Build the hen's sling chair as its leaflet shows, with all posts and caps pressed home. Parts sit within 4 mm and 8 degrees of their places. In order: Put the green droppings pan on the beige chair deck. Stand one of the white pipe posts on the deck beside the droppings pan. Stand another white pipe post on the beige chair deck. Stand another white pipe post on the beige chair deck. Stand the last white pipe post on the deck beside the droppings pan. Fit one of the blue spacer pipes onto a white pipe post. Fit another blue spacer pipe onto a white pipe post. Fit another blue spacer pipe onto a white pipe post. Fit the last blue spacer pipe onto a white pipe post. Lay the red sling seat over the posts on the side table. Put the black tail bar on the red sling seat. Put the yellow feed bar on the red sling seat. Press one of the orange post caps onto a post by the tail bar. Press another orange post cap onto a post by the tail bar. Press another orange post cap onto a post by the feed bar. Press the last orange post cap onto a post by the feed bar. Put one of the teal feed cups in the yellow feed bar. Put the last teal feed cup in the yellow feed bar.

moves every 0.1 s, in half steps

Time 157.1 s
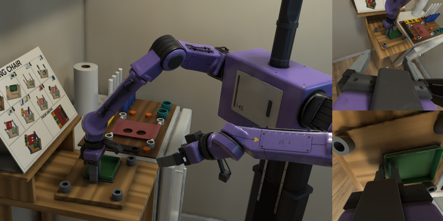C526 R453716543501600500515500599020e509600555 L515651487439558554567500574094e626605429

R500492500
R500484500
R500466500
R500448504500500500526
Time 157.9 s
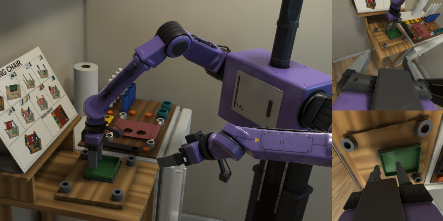C526 R452702550499600500516501599046e512590558 L515651486439558554567500574094e626605429

R500452629502506504500e503440551
R501460637502506504500e499448554
R501462641
R501460639502506504500
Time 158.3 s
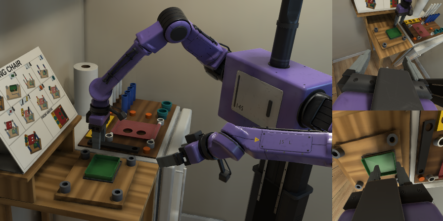C526 R452695571497600500519501598046e512581566 L515651487439558554567500574094e626605429

R499458641502506504500
R498456642502506504500
R498458644502506504500
R498460644502506504500
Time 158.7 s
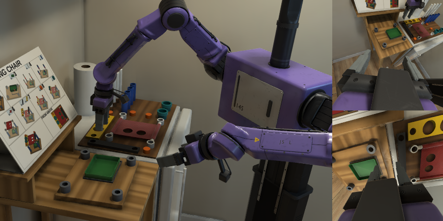C526 R452688593494600500522501598046e512574578 L515651487439558554567500574094e626605429

R502458643502506504500
R505458641504506504500e508472567
R507456641504506504500e508476565
R506460643504506504500e508482565
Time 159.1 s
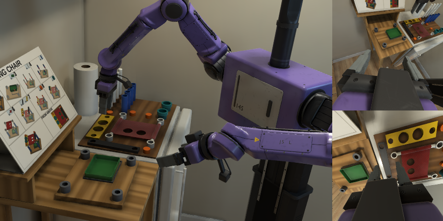C526 R452682614492600502525501597046e513569589 L515651487439558554567500574094e626605429

R504460643502506504500e507484569
R504460643501506506500e507488569
R503460641e505492569
R501464639504504504500e503496569
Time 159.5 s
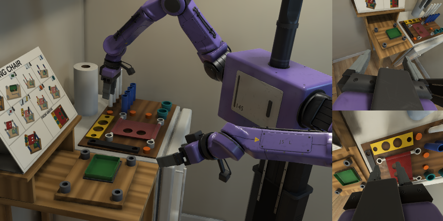C526 R453676636489599502527501596046e514567600 L515651487439558554567500574094e626605429

R495470638504504504500e497506572
R493478640
R490486642502504502500
R488494644
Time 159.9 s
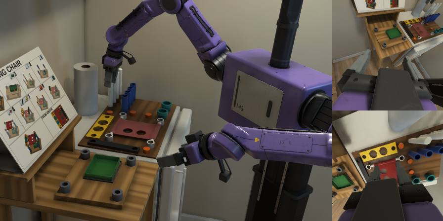C526 R452672658488599503529501596046e513568612 L515651486439558554567500574094e626605429

R486498643
R484500641
R484508629
R483518613
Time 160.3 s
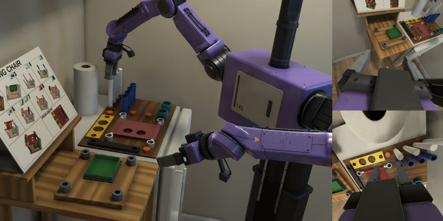C526 R449672679488599503529501596046e510575626 L515651487439558554567500574094e626605429

R486532581
R489542551
R494542525
R497534510
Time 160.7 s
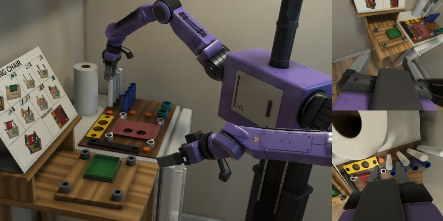C526 R448678688488599503529501596046e508583634 L515651487439558554567500574094e626605429

R502520502
hold
hold
R500500500
hold
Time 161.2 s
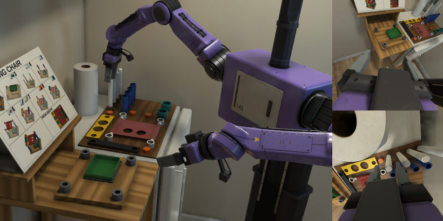C526 R448680688487599504530500596046e507584635 L515651487439558554567500574094e626605429

hold
R500504500
R500510500
R500522500
R500532500
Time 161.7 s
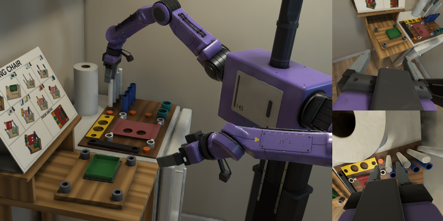C526 R448681688487599504530500596046e507585635 L515651487439558554567500574094e626605429

R500538502500500502500
R500540502
R500532502
R500524500
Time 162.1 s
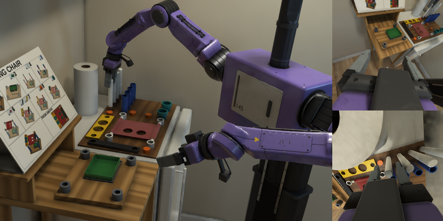C526 R448687688487599504530500596046e506588637 L515651487439558554567500574094e626605429

hold
hold
hold
hold
R500500500500500500460
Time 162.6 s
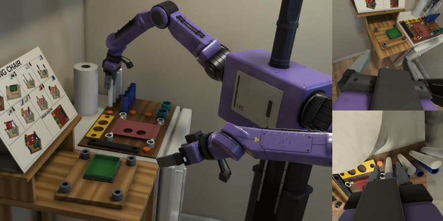C526 R448689688487599504530500596046e506589637 L515651487439558554567500574094e626605429

R500500500500500500460
R500500500500500500460
R500500500500500500480
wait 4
R500494500
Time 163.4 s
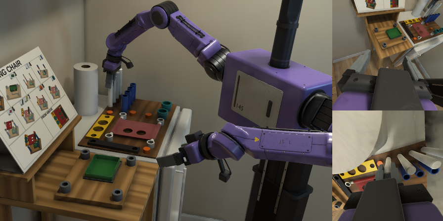C526 R447689688487599504530500596020e506589637 L515651487439558554567500574094e626605429

R500484500
R502466500
R502446498
R507424487500498500500
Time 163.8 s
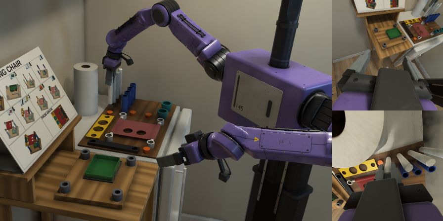C526 R447684688486599504530501596020e507587636 L515651487439558554567500574094e626605429

R513410467500496500500
R519420431500492500500e526426440
R528442398500486498500
R534468371500482498500
